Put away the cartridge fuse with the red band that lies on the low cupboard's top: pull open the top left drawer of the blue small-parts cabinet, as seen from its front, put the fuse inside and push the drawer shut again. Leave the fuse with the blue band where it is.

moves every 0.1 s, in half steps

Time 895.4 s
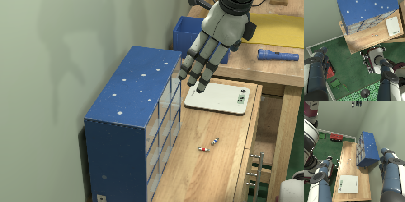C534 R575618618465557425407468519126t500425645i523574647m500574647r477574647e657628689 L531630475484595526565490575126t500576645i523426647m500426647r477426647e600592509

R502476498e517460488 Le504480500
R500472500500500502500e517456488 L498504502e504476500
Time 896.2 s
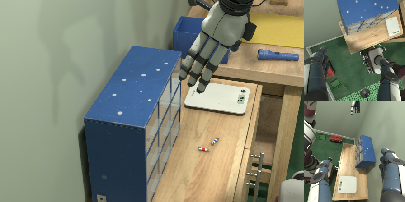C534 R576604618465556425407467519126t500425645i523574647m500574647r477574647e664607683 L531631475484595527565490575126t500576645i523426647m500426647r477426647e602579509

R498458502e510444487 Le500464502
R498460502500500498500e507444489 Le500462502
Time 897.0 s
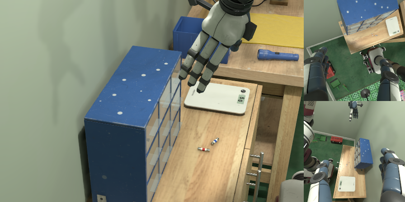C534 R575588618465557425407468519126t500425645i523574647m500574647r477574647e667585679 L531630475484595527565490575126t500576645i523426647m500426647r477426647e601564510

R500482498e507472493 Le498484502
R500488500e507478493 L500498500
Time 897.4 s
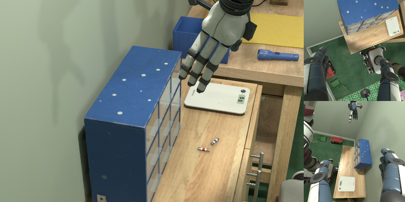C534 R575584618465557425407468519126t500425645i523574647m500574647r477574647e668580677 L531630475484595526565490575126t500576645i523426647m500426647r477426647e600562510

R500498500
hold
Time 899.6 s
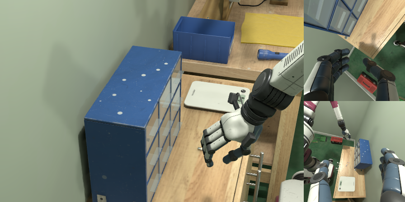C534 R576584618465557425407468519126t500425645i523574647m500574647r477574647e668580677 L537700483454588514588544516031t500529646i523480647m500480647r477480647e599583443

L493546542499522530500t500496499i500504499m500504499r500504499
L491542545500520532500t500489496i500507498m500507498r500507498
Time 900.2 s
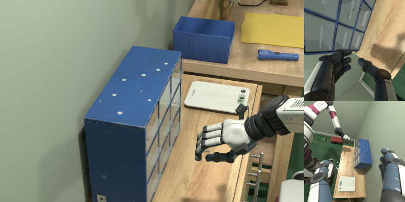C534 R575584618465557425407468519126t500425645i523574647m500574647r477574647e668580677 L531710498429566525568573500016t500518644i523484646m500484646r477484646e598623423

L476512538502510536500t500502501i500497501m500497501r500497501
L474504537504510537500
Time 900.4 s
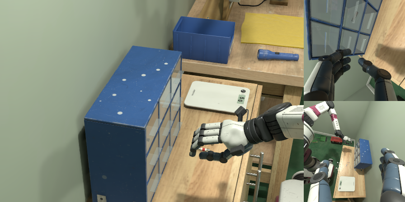C534 R575584618465557425407468519126t500425645i523574647m500574647r477574647e668580677 L528710501422556528558582499018t500519644i523483646m500483646r477483646e594628425

L474498535504508537500
L475494529504506537500
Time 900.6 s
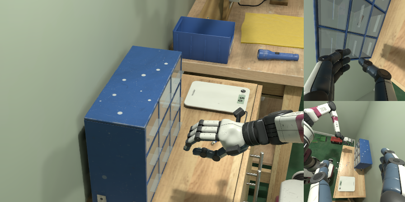C534 R575584618465557426407468519126t500425645i523574647m500574647r477574647e668580677 L526709504417547530549587498019t500519644i523482647m500482647r477482647e590631427

L473488523504504537500
L476482515502502538500
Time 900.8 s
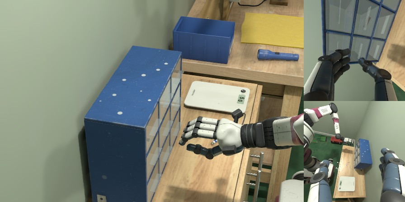C534 R575584618465557426407468519126t500425645i523574647m500574647r477574647e668580677 L522707507411532531533594499020t500520644i523482647m500482647r477482647e586633431

L477478507502498538500
L482476502502496534500
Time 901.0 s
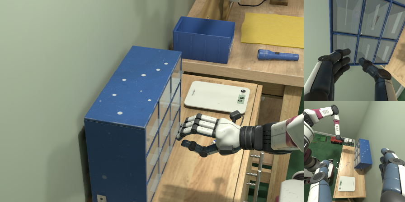C534 R575584618465557426407468519126t500425645i523574647m500574647r477574647e668580677 L520705507408522531523597499020t500520644i523482647m500482647r477482647e583636433

L486474496500496532500
L491478493501496528500
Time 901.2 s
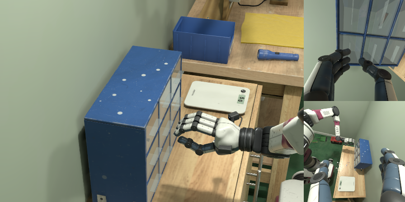C534 R575584618465557425407468519126t500425645i523574647m500574647r477574647e668580677 L518701507405508529509600500020t500520644i523482647m500482647r477482647e581638435

L495482493502496520500
L496490496501498512500
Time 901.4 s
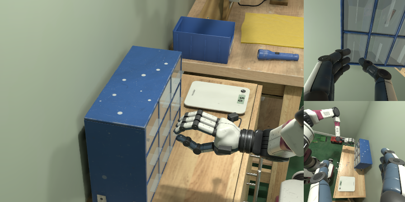C534 R575584618465557425407468519126t500425645i523574647m500574647r477574647e668580677 L518699506404502528502600500020t500520644i523482647m500482647r477482647e580639436

L498494498499498508500
hold
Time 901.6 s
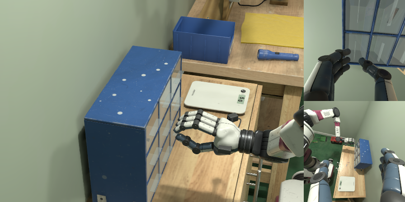C534 R575584618465557425407468519126t500425645i523574647m500574647r477574647e668580677 L518699506404500528500600500020t500520644i523482647m500482647r477482647e580640437

hold
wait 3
L488500503
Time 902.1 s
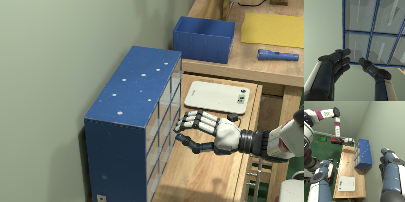C534 R575584618465557425407468519126t500425645i523574647m500574647r477574647e668580677 L518699506404500527500600500020t500520644i523482647m500482647r477482647e579640437

L475500505
L463502510e489498511
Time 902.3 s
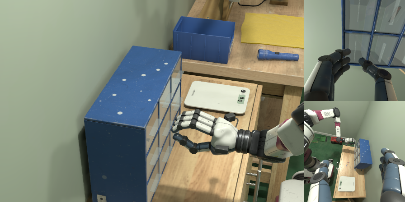C534 R575584618465557425407468519126t500425645i523574647m500574647r477574647e668580677 L515699506404500527500600500020t500520644i523482647m500482647r477482647e578639438

L456502513e486502517
L456500513
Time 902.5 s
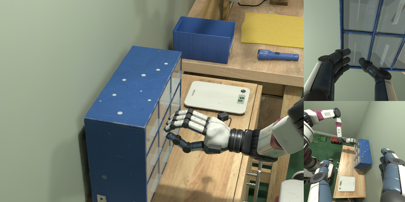C534 R575584618465557425407468519126t500425645i523574647m500574647r477574647e668580677 L511699507404500528500600500020t500520644i523482647m500482647r477482647e577640440

L462500512t500497500i500504500m500504500r500504500
L473500509t500496500i500505500m500505500r500505500
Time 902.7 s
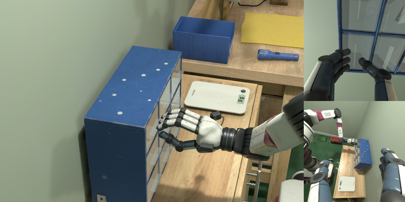C534 R575584618465557425407468519126t500425645i523574647m500574647r477574647e668580677 L506699509404500527500600500019t500519644i523483647m500483647r477483647e575639442

L483500504i500505500m500505500r500505500
L492500503t500496501i500505500m500505500r500505500
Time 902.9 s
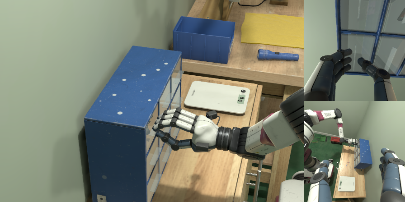C534 R575584618465557425407468519126t500425645i523574647m500574647r477574647e668580677 L504699509404500527500600500013t500517644i523486647m500486647r477486647e574639443

Lt500496501i500505500m500505500r500505500
Lt500496500i500505500m500505500r500505500
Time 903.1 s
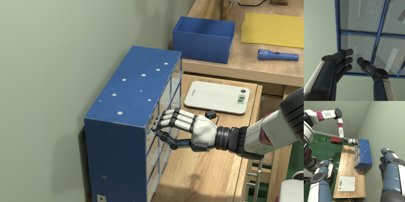C534 R575584618465557425407468519126t500425645i523574647m500574647r477574647e668580677 L504699510404500527500600500008t500515645i523489647m500489647r477489647e574639443

Lt500494500i500505500m500505500r500505500
Lt500494500i500505500m500505500r500505500
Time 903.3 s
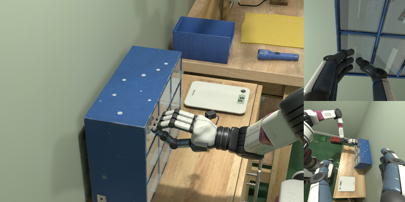C534 R575584618465557425407468519126t500425645i523574647m500574647r477574647e668580677 L504699510404500527500600500004t500513645i523491647m500491647r477491647e574639443

Lt500495500i500505500m500505500r500505500
Lt500496498i500503499m500503499r500503499
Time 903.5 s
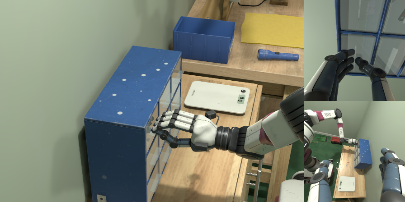C534 R576584618465557425407468519126t500425645i523574647m500574647r477574647e668580677 L504699510404500527500600500000t500511646i523493648m500493648r477493648e574639443

Lt500487493i500507496m500507496r500507496
Lt500479487i500512493m500512493r500512493
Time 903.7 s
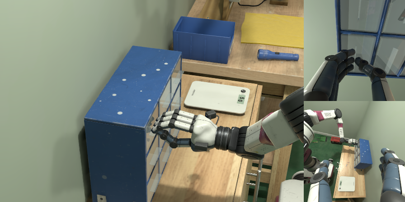C534 R575584618465557425407468519126t500425645i523574647m500574647r477574647e668580677 L504699510404500527500600500000t500510645i523493647m500493647r477493647e574639443

Lt500476486i500513493m500513493r500513493
L502500498i500513494m500513494r500513494
L511500495
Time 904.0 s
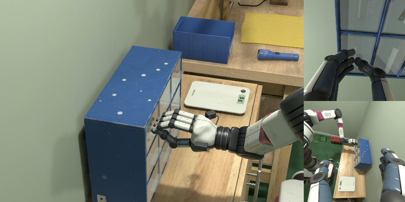C534 R575584618465557425407468519126t500425645i523574647m500574647r477574647e668580677 L504699510404500527500600500000t500509644i523494646m500494646r477494646e574639443

L519500494
L531500489
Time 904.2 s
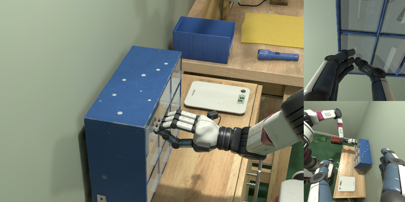C534 R575584618465557425407468519126t500425645i523574647m500574647r477574647e668580677 L505699509404500527500600500000t500509644i523494646m500494646r477494646e575639442

L544500487
L554500482
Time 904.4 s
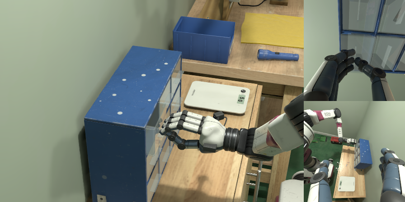C534 R575584618465557425407468519126t500425645i523574647m500574647r477574647e668580677 L510699508404500527500600500000t500509644i523494646m500494646r477494646e577639440

L563500481
L567500479
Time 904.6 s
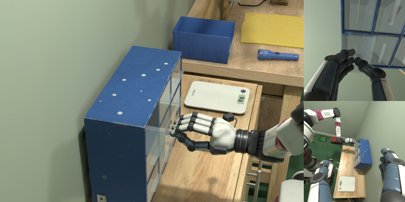C534 R575584618465557425407468519126t500425645i523574647m500574647r477574647e668580677 L515699506404500527500600500000t500509644i523494646m500494646r477494646e579640437

L565500479e534508466
L559500480
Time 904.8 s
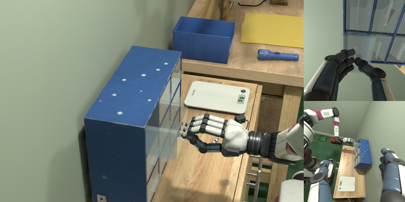C534 R575584618465557425407468519126t500425645i523574647m500574647r477574647e668580677 L524699504404500527500600500000t500509644i523494646m500494646r477494646e583641434

L548500483
L536500488
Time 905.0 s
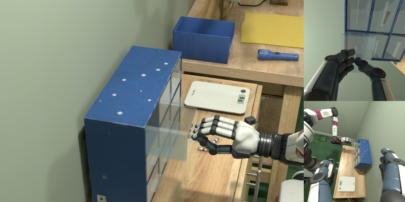C534 R575584618465557425407468519126t500425645i523574647m500574647r477574647e668580677 L529699502404500527500600500000t500509644i523494646m500494646r477494646e585641431

L523500491t500483491i500510496m500510496r500510496
L513500495t500494498i500503499m500503499r500503499
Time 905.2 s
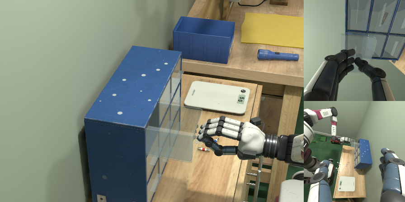C534 R575584618465557425407468519126t500425645i523574647m500574647r477574647e668580677 L532699501404500528500600500000t500509644i523494646m500494646r477494646e587642430

Lt500501500i500499500m500499500r500499500
Lt500502500i500498500m500498500r500498500
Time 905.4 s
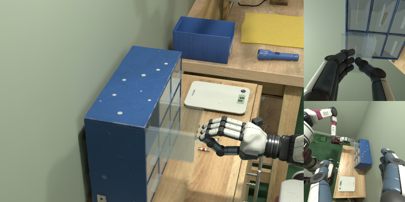C534 R575584618465557425407468519126t500425645i523574647m500574647r477574647e668580677 L533699501404500527500600500000t500510645i523493647m500493647r477493647e587642430

Lt500503500i500497500m500497500r500497500
Lt500504500i500496500m500496500r500496500
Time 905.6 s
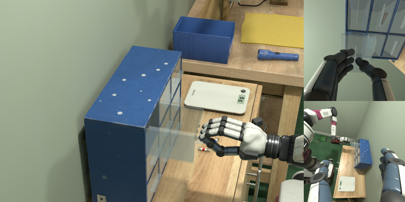C534 R575584618465557425407468519126t500425645i523574647m500574647r477574647e668580677 L533699501404500527500600500002t500512645i523492647m500492647r477492647e587642430

Lt500510500i500490500m500490500r500490500
Lt500508500
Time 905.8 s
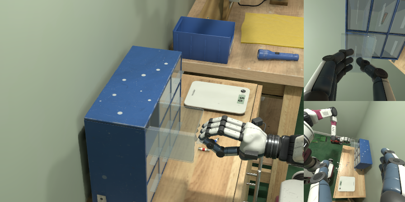C534 R575584618465557425407468519126t500425645i523574647m500574647r477574647e668580677 L533699501404500527500600500009t500515645i523488647m500488647r477488647e587642430

L500500500i500493500m500493500r500493500
hold
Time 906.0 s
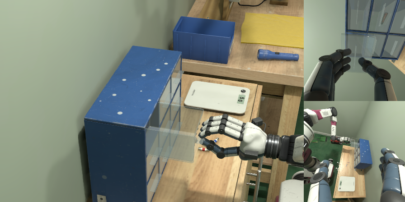C534 R575584618465557425407468519126t500425645i523574647m500574647r477574647e668580677 L533699501404500527500600500019t500520645i523483647m500483647r477483647e587642430

hold
hold
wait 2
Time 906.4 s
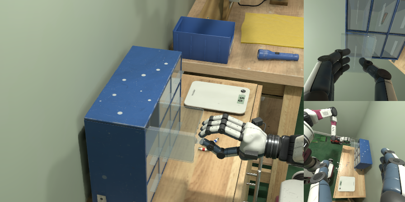C534 R575584618465557425407468519126t500425645i523574647m500574647r477574647e668580677 L533699501404500527500600500021t500521645i523481647m500481647r477481647e587642430

L517500496
L533502492498502500500
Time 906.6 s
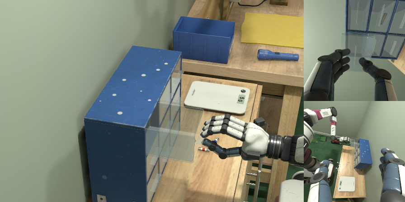C534 R575584618465557425407468519126t500425645i523574647m500574647r477574647e668580677 L534699501404500527500600500021t500521645i523481647m500481647r477481647e588642429

L547508497492506495500
L551514508487512492500
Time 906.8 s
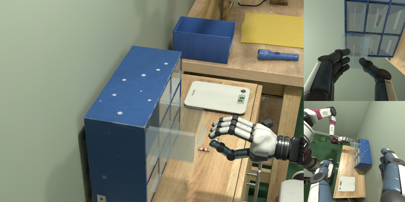C534 R575584618465557425407468519126t500425645i523574647m500574647r477574647e668580677 L540700501405503530502600496021t500521645i523481647m500481647r477481647e590642428

L544522521479516490500
L535528532475520487500
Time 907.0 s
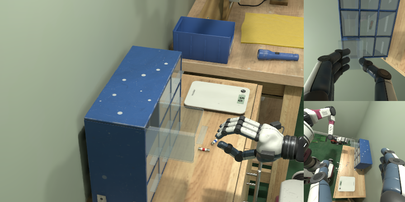C534 R575584618465557425407468519126t500425645i523574647m500574647r477574647e668580677 L545703503407510536506599488021t500521645i523481647m500481647r477481647e591641427

L528530537473522487500e500492498
L522528537475522487500e491488505
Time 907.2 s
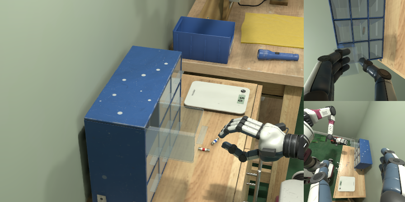C534 R575584618465557425407468519126t500425645i523574647m500574647r477574647e668580677 L548706508411518542509597477021t500521645i523481647m500481647r477481647e591641427

L512518521483514490500e476480519
L503506508e460474534
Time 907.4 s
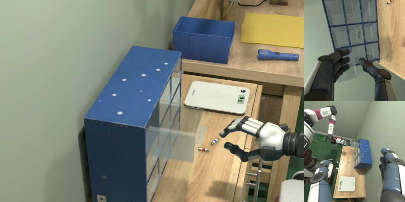C534 R575584618465557425407468519126t500425645i523574647m500574647r477574647e668580677 L549708510413523544511595472021t500521645i523481647m500481647r477481647e589639428

L500500502e446472546
Le441468560
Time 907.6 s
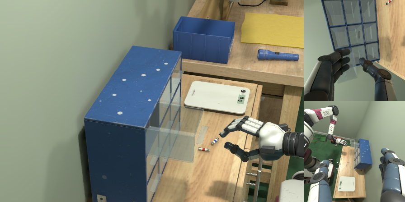C534 R575584618465557425407468519126t500425645i523574647m500574647r477574647e668580677 L549708510414523545511595472021t500521645i523481647m500481647r477481647e583635433

Le442472564
Le444476572
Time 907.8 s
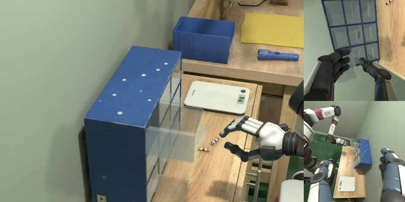C534 R575584618465557425407468519126t500425645i523574647m500574647r477574647e668580677 L549708510414523545511595472021t500521645i523481647m500481647r477481647e577632439

Lt500499500e447480575
L503508510492504497500e456480568
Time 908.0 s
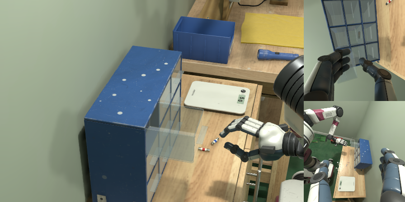C534 R575584618465557425407468519126t500425645i523574647m500574647r477574647e668580677 L549708510414523545511595472021t500521645i523481647m500481647r477481647e571629447

L507518525483512492500e467478557
L508526535475518487500e474472555
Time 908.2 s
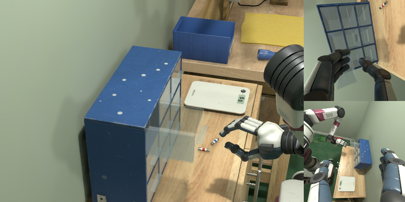C534 R575584618465557425407468519126t500425645i523574647m500574647r477574647e668580677 L550710512416528547512593466021t500520645i523481647m500481647r477481647e567627454

L508530539472520485500
L504530539472522485500
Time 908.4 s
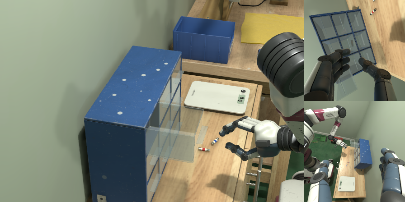C534 R575584618465557425407468519126t500425645i523574647m500574647r477574647e668580677 L551714518423540550514587453021t500520645i523481647m500481647r477481647e565624460

L500528538474522485500
L498528538474522485500
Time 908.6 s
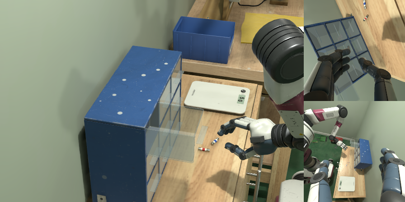C534 R575584618465557425407468519126t500425645i523574647m500574647r477574647e668580677 L551717521428546552515583446021t500520645i523481647m500481647r477481647e563620466

L496528540472522485500
L491528541472520483500
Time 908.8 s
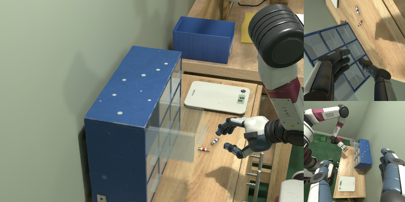C534 R575584618465557425407468519126t500425645i523574647m500574647r477574647e668580677 L550721526437558552514574434021t500520645i523481647m500481647r477481647e561616474

L489528541472520483500
L487528541474522485500
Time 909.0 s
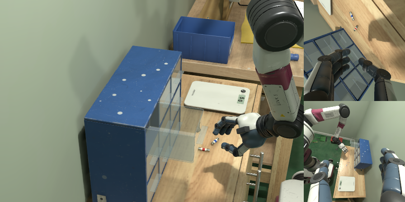C534 R575584618465557425407468519126t500425645i523574647m500574647r477574647e668580677 L549724530445566550513566426021t500520645i523481647m500481647r477481647e561611483

L487528541474522485500e503464595
L485526541472522485500
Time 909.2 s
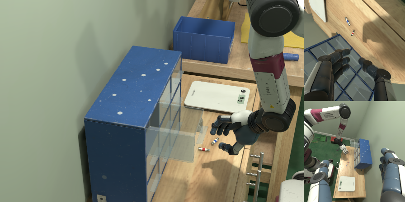C534 R575584618465557426407468519126t500425645i523574647m500574647r477574647e668580677 L548727533451572549510561421021t500520645i523481647m500481647r477481647e561608492

L485528541472522485500
L485528541472520483500
